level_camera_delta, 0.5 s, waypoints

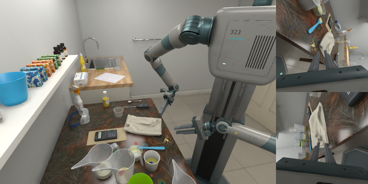R 174 662 907, -49 50 -71, 32 86 39, 20. L 244 627 681, -76 50 42, -40 -86 32, 20. Camera 1508, 0 46 89, 100 0 0

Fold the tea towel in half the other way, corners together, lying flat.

R493493503502507488514 L500500500
